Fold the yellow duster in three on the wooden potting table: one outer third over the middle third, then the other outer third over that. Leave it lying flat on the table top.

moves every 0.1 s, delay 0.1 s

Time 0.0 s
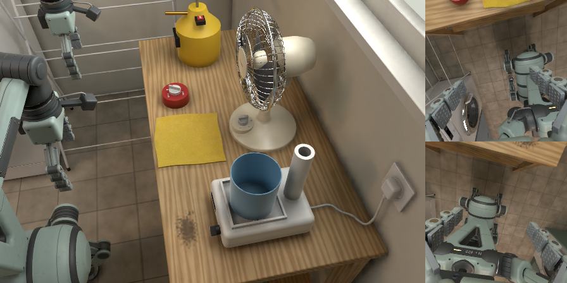C550 R428652362500600500519500402116e412630288 L415652443500600500519500402116e340623471

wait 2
L499499502
L498498504500499499500
L496497507499498497500
L495495510499497496500e487502504
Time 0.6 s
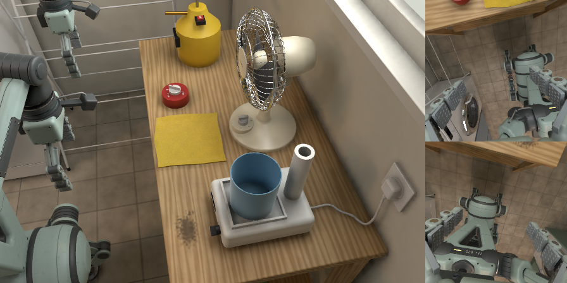C550 R428652362500600500519500402116e412630288 L414652445502600499521499402116e339624472

L493494513499497496500e485502503
L492493515498497496500e483504505
L490493517498496495500e481506506
L488493519498496494500e478508507
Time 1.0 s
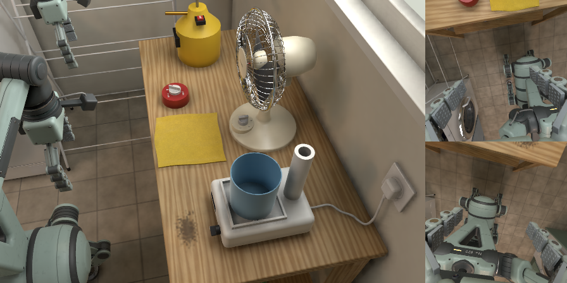C550 R428652362500600500519500402116e413630288 L410649452509600497526494404116e331626474

L487493521498495493500e476510508
L486493523497495492500e475512509
L484494523496495492500e474514510
L483495524496495492500e473517511
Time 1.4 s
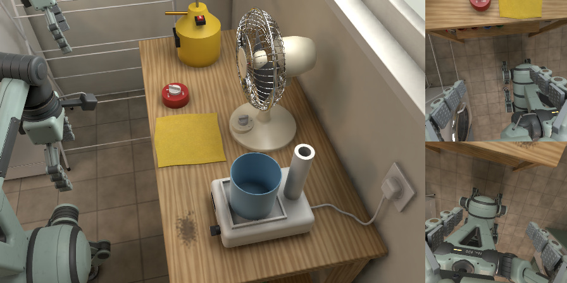C550 R428652362500600500519500402116e412631288 L404646461521597493532486406116e320631479

L484497525496496491500e474519511
L484499525495496491500e475523511
L483500525494496491500e476525511
L484502524494497491500e478528512
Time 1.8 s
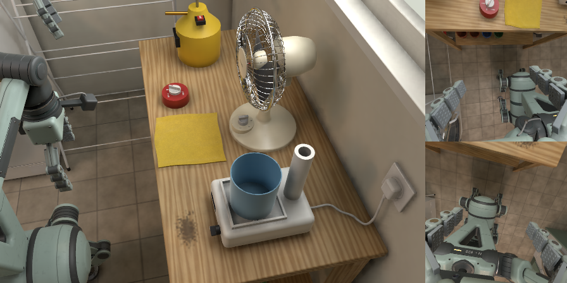C550 R428652362500600500519500402116e412631288 L396645473536592486535473410116e308642484

L487504522494498490500e481530513
L489506520494499490500e484532513
L491507518494500491500e488533513
L495508516494501491500e492534513
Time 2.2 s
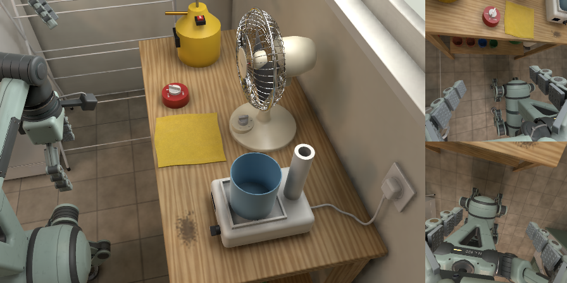C550 R428652362500600500519500402116e412630288 L391647482550584478531459414116e301657490

L499509513493502490500e496534513
L502509509494503490500e501535513
L506508505495504491500e507533513
L510507500495505491500e511529512
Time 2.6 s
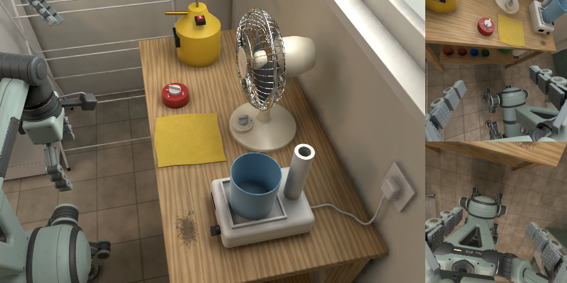C550 R428652362500600500519500402116e412631288 L392651486561572468519447418116e302673497

L513505497496506491500e515528512
L515502493497507491500e518525511
L517499488498508492500e524521511
L519496484499508492500e527519511
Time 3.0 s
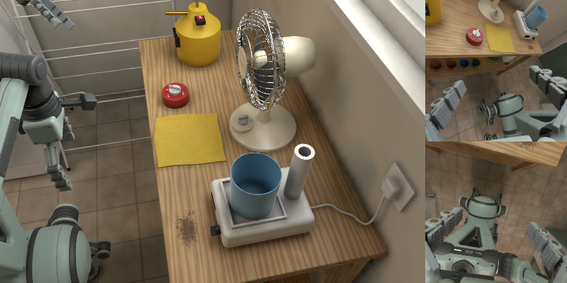C550 R428652362500600500519500402116e412631288 L399652483566561457503441419116e310684501

L520495482500509492500e529513510
L524499481500509495500e533510508
Re500500500 L535512484500507503500e541506507
L543525487500506510500e546500504
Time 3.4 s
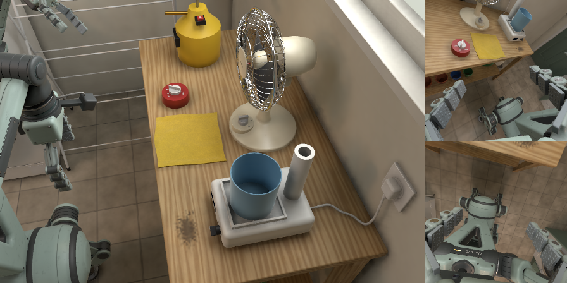C550 R428652362500600500519500402116e412630288 L410653475564558449490441420116e325689505

L545530485502505513500e548496502
L542530482505504514500e546493499
L536526481507503513500e541490497
L532523480508503512500e539485494
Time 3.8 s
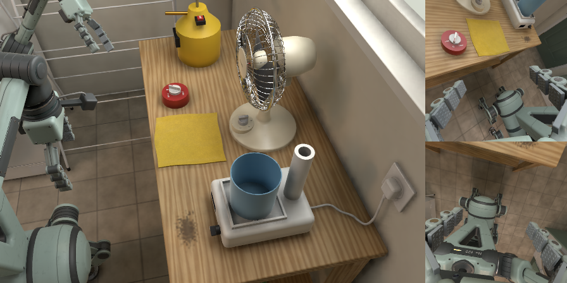C550 R428652362500600500519500402116e412630288 L428665468546573449496445417116e345686505

L529521481510502512500e535483492
L526518482511501511500e534481490
L522515483512500509500e528481490
L518513486512500508500e525481489
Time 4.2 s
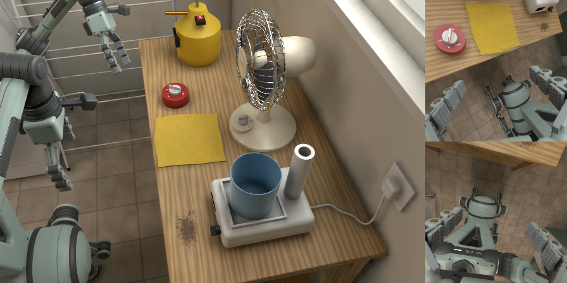C550 R428652362500600500519500402116e412630288 L440674459531587461502459409116e360678501

L516511489512499508500e522480488
L514509491512499507500e519480488
L511506493511499505500e515482489
L509504494510498504500e514484489
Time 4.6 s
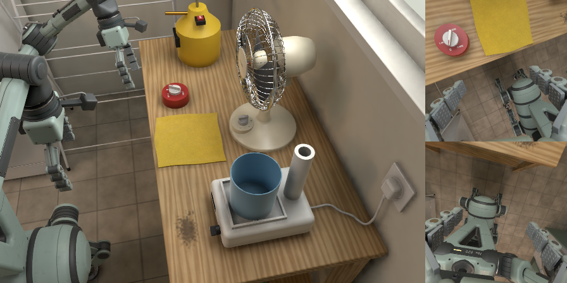C550 R428652362500600500519500402116e412630288 L446678455521595478507476403116e369669495

L507503496510498503500e511486490
L506502497508499503500e508487491
L504501498507499502500e506489493
L503501499505499502500e504492495
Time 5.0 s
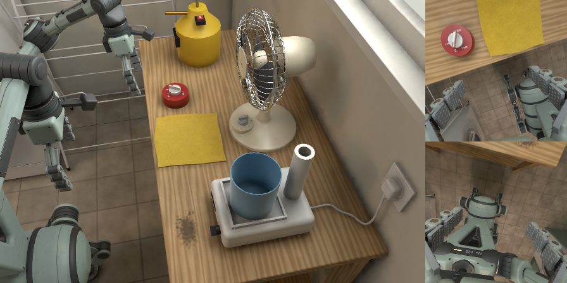C550 R428652362500600500519500402116e412630288 L449679454517598491510489401116e373663491

L502500499504499501500
hold
L501500500
hold
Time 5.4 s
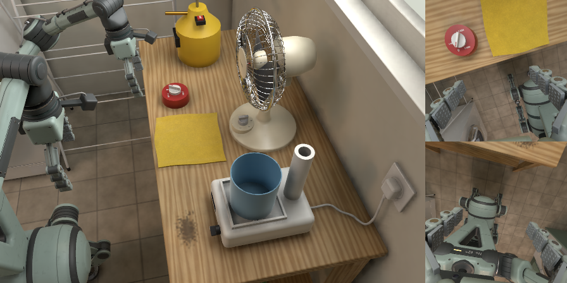C550 R428652362500600500519500402116e412630288 L450679454516599495511493401116e374662490

hold
hold
L504503500500500500493
L510507501500500500472e503497497
L519514502e508499495
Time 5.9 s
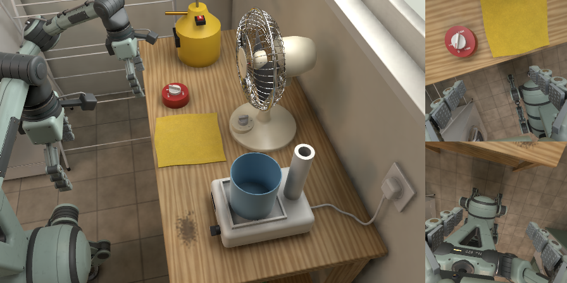C550 R428652362500600500519500402116e412630288 L452680454516599495511493401116e375661489

L527520504500500500460e513504494
L535527505500500500460e520507491
L540529505500500499460e522508489
L537527504500500499460
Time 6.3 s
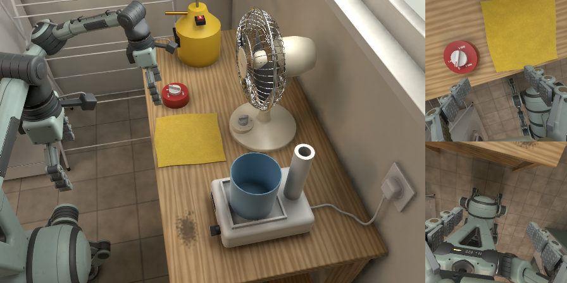C550 R428652362500600500519500402116e412630288 L466691455516599494511493401088e383664485

L531523504501499499460
L522516503501499499460
L514510501500500499473
L506504501
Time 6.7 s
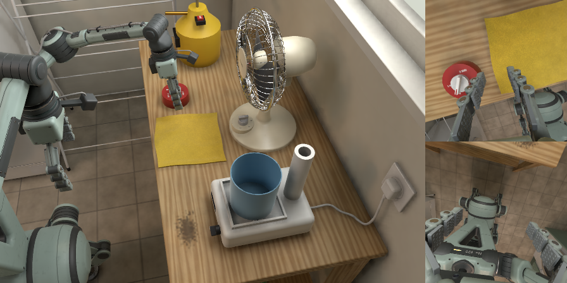C550 R428652362500600500519500402116e412630288 L476699457516599495511493401032e390667481

hold
L500500500
hold
hold
